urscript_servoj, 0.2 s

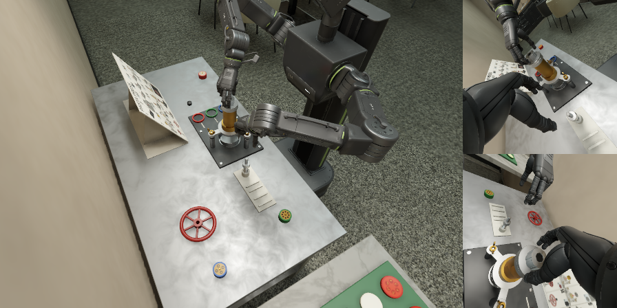R joints 134 32 -117 118 96 -45 47, 452 -16 250, -1 -1 -100, 76 65 -1, 59, tips 12 3 105, 20 74 106, 5 75 105, -8 34 55, -18 32 50. L joints 109 54 -97 95 131 -74 -52, 488 177 248, 0 0 -100, 2 100 0, 66, tips 12 0 105, 20 -79 106, 5 -79 106, -8 -34 56, -18 -33 50. Torso joints 594. Base. Camera 816 653 916, -29 -53 -80, -88 48 0
servoj([2.3416, 0.5549, -2.0445, 2.0638, 1.6776, -0.7896, 0.8116]) # right
rq_move(70) # right
set_thumb([0.012, 0.003, 0.105]) # right
set_index([0.020, 0.074, 0.106]) # right
set_middle([0.005, 0.075, 0.105]) # right
set_ring([-0.008, 0.034, 0.055]) # right
set_little([-0.018, 0.032, 0.050]) # right
servoj([1.9097, 0.9417, -1.6858, 1.6536, 2.2829, -1.2925, -0.9100]) # left
rq_move(47) # left
set_thumb([0.012, 0.000, 0.105]) # left
set_index([0.020, -0.079, 0.106]) # left
set_middle([0.005, -0.079, 0.106]) # left
set_ring([-0.008, -0.034, 0.056]) # left
set_little([-0.018, -0.033, 0.050]) # left
set_torso([0.594])
set_base([0.000, 0.000, 0.0000])

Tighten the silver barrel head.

servoj([2.1034, 0.6512, -1.8477, 1.9227, 2.0139, -0.8412, -0.0408]) # right
rq_move(69) # right
set_thumb([0.013, 0.003, 0.105]) # right
set_ring([-0.008, 0.033, 0.055]) # right
set_little([-0.017, 0.033, 0.050]) # right
servoj([1.9104, 0.9412, -1.6855, 1.6525, 2.2836, -1.2940, -0.9098]) # left
rq_move(45) # left
